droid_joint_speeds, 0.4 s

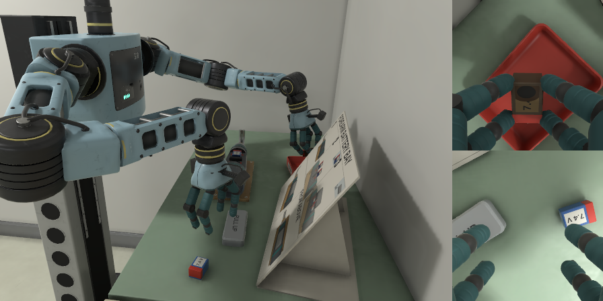R joints 56 69 -65 128 -107 89 -2, 388 -250 878, 6 -1 -100, -53 -85 -3, 62, tips 19 -39 131, 19 39 131, -19 39 131, -19 -39 131. L joints 68 34 -67 74 -119 77 -94, 631 196 875, 31 -5 -95, -63 -76 -17, 20, tips 19 18 130, 19 -19 131, -19 -18 131, -19 18 130. Torso joints 670. Base. Camera 484 -843 1269, -11 92 -37, 99 13 1

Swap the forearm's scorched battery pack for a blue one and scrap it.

[-0.12, 0.30, 0.07, 0.09, 0.04, -0.16, 0.86, 0.44, 0.000, 0.000, 0.000, 0.000, 0.000, 0.000, 0.000, 0.000, 0.000, 0.000, 0.000, 0.000, 0.00, -0.03, 0.00, -0.08, 0.01, -0.02, -0.02, 0.95, 0.000, 0.000, 0.000, 0.000, 0.000, 0.000, 0.000, 0.000, 0.000, 0.000, 0.000, 0.000, 0.000, 0.000, 0.000, 0.000]
